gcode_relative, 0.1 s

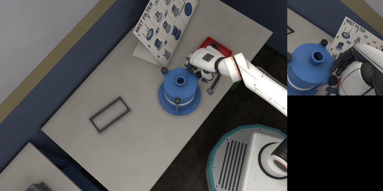R 505 -223 1052, 0 -1 -100, 87 -50 1, 44, tips 21 34 176, 33 99 178, 9 99 178, -14 57 92, -30 56 84. Camera 474 298 2308, 18 -27 -95, -95 -29 -9

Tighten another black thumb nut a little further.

G91 G1 X0.0 Y0.0 Z0.0 A0.0 B0.0 C0.0 S43.9
